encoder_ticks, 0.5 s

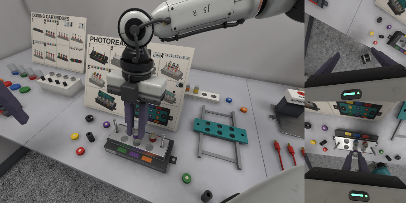R joints 122 33 -115 109 -55 72 109, 376 -93 119, -15 14 -98, -71 -70 1, 21. L joints 109 41 -91 87 -76 102 -141, 495 225 186, 0 0 -100, -15 -99 0, 128. Torso joints 253. Base. Head -25 43. Camera 146 -35 448, 67 -31 -68, -42 -91 0
3438,2419,739,3285,1428,2871,3294,21,3291,2514,1008,3042,1186,3204,443,128,253,0,0,2048,1764,2532

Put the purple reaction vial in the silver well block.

3427,2414,734,3286,1417,2856,3296,0,3290,2514,1008,3042,1186,3203,443,128,253,0,0,2048,1764,2532
